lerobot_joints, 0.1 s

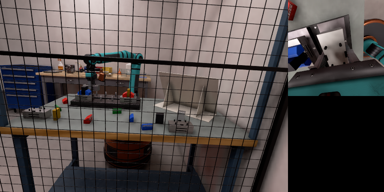R joints 49 -12 109 0 83 -128, 372 -361 100, 0 1 -100, -98 20 0, 56. Base. Camera 1563 -170 346, -95 20 -25, 19 98 6
{"j1.pos": 49.4, "j2.pos": -11.5, "j3.pos": 109.0, "j4.pos": 0.3, "j5.pos": 82.6, "j6.pos": -127.9, "grip.pos": 51, "forward.pos": 0.0, "left.pos": 0.0, "turn_left.pos": 0.0}

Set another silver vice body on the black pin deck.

{"j1.pos": 49.3, "j2.pos": -11.5, "j3.pos": 109.0, "j4.pos": 0.3, "j5.pos": 82.6, "j6.pos": -127.8, "grip.pos": 42, "forward.pos": 0.0, "left.pos": 0.0, "turn_left.pos": 0.0}
